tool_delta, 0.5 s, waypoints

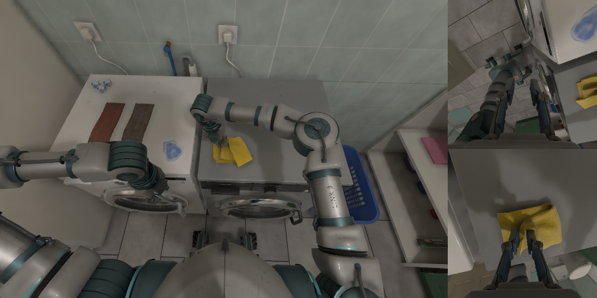R -5 664 395, 26 97 0, 97 -26 2, 15. L -189 568 168, 0 100 0, 45 0 89, 30. Base. Head 2 61. Camera 1558, 0 87 49, 100 0 0

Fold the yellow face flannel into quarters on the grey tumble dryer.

R500487461501501500529 L499500500 B500500500
